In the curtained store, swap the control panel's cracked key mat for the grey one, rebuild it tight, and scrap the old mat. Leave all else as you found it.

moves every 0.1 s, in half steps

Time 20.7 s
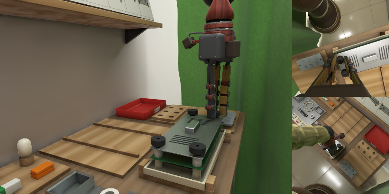C513 R542535377499600500432499427024e601381360

hold
hold
hold
R503496501500500500500
hold
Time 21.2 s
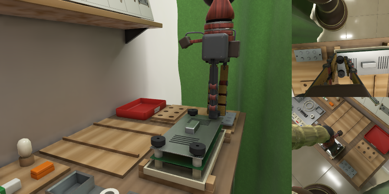C513 R542535376499600500452500412024e601381360

hold
hold
R502498499500500500500
hold
hold
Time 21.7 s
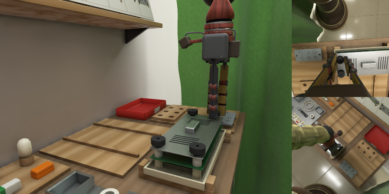C513 R542535376499600500452500412024e601381360

hold
R503496501500502500508
R504496502500506500500
R504498502500516500500
R506496501500530500500
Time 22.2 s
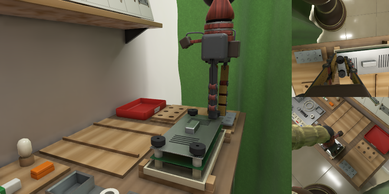C513 R542536377499600500446500416028e601381360

R503496501500566500500
R502496499502602499500
R502498499502622499500
R502498499500626500500
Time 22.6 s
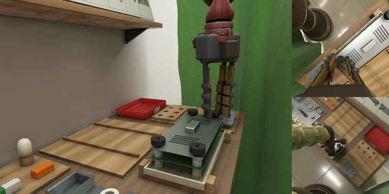C513 R542536377500600500404500472032e601381360

R502496499501628502500
R502496499501628502500
R502496499500626500500
R502496499500626500500
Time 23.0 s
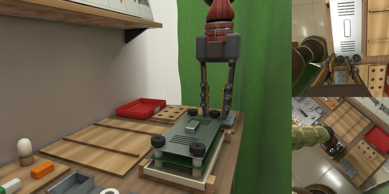C513 R542535377499600500418500558032e601381360

R502496499502626499500
R503498498502626499500
R503498501500626500500
R503496501501628502500
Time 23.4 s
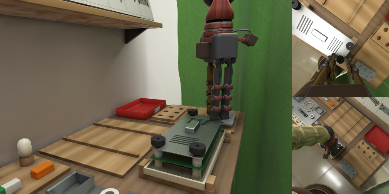C513 R542535377500600500494500600032e601381360

R503496501501628502500
R503496498500626500500
R502496499500626500500
R502496499500626500500
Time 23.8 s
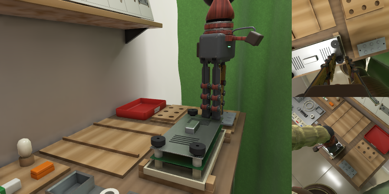C513 R542535377500600500575500566032e601381360

R502498499500626500500
R502498499500626500500
R502496499501628502500
R502496499503628501500
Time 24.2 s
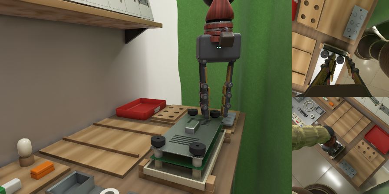C513 R542535377500600500600500494032e601381360

R503496498500626500500
R502496499500626500500
R502496499500626500500
R502498499501618502500
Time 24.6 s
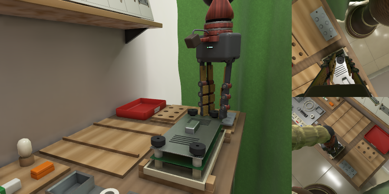C513 R542535377500600500548500412032e601381360

R503498498501576502500
R503496498500532500500
R502496499
hold
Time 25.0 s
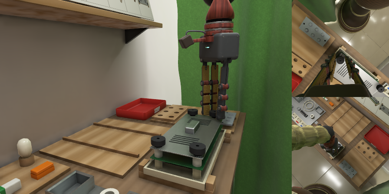C513 R542535377500600500526500403032e601381360

hold
hold
R502496499500498500489
R502496499500496500500
R502496499500486500500
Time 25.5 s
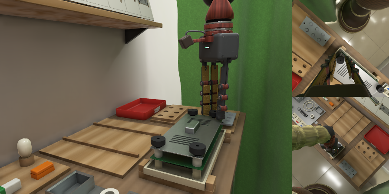C513 R542535377500600500527500404032e601381360

R503496498501470502500
R502496499501434502500
R502498499500398500500
R503498501500378500500
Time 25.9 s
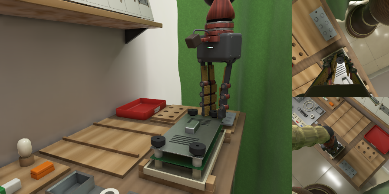C513 R542535377500600500566500424025e601381360

R503498501500374500500
R502498499500374500500
R502498499500374500500
R502498499499374498500
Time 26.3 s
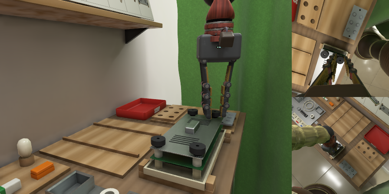C513 R542535377499600501600501504024e601381360

R502498499499372498500
R503498498500372500500
R503498498500374500500
R503498498500374500500
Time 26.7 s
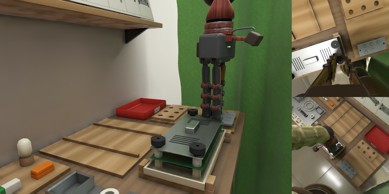C513 R542535377499600501559500580024e601381360

R504498500499372498500
R504498500499372498500
R504498500499374498500
R506498498500374500500
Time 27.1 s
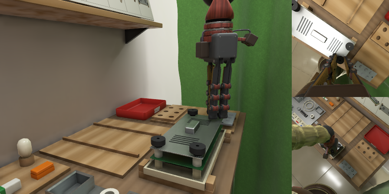C513 R542535377499600500474500596024e601381360

R506498498500374500500
R504498500500374500500
R504498500501374497500
R506498501501372497500
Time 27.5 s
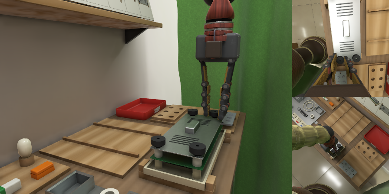C513 R542535377499600500408499540024e601381360

R506498501500372500500
R506498501500374500500
R506498501500374500500
R506498501502372499500
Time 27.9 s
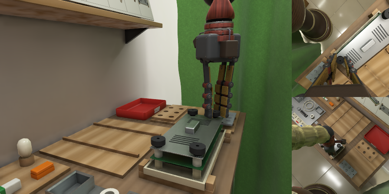C513 R542535376499600500412499453024e601381360

R504498502502380499500
R504498502500424500500
R504498502499470498500
hold
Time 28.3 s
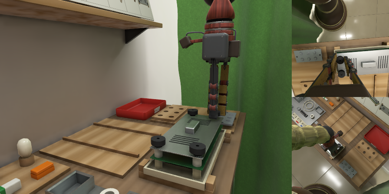C513 R542535376499600500451499413024e601381360

R504498502502500499500
hold
hold
R503496501500500500500
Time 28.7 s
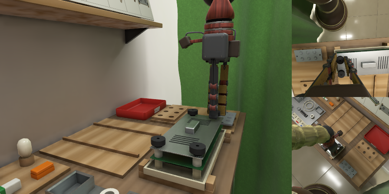C513 R542535376500600500451500413024e601381360

hold
hold
hold
R502496499500500500500
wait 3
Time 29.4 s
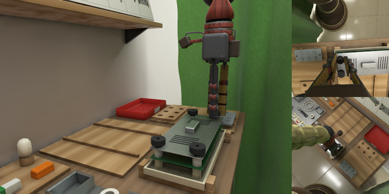C513 R542535376500600500452500412024e601381360

R503496501500500500509
R503496501500502500500
R504498502500506500500
R504498502502516499500
R503498501502530499500
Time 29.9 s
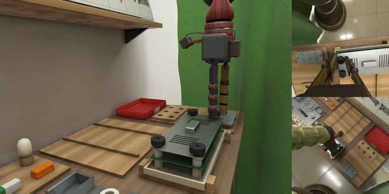C513 R542535377500600500445500416033e601381360

R502496499501566502500
R502496499501602502500
R502496499500622500500
R502496499500626500500
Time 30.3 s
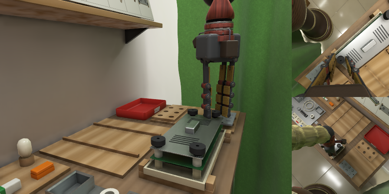C513 R542535377500600500408500462033e601381360

R502496499500626500500
R502496499502626499500
R502496499502628499500
R502496499503628501500
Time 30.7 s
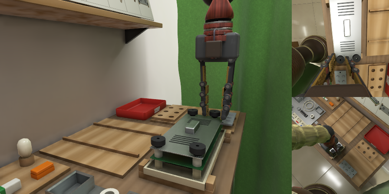C513 R542535377500600500419500558033e601381360

R503496498501626502500
R503496498501626502500
R503496501500626500500
R503498501500626500500
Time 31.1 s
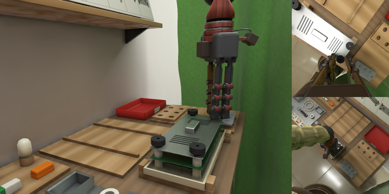C513 R542535377500600500494500600033e601381360

R502498499500626500500
R502496499500626500500
R502496499500628500500
R502496499501628502500
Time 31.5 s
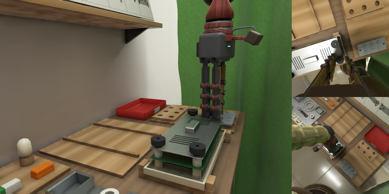C513 R542535377500600500575500566033e601381360

R502498499503626501500
R502496499500626500500
R502496499500626500500
R503496501500626500500
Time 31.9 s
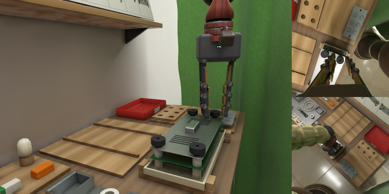C513 R542535377500600500599500483033e601381360

R502496499501626502500
R503496498501628502500
R503496498500626500500
R502498499500618500500
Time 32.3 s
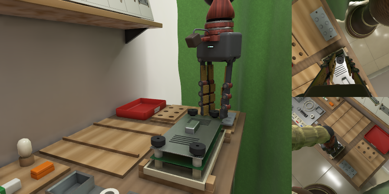C513 R542535377500600500548500413033e602381360

R500498500502576499500
R502498499502532499500
hold
hold
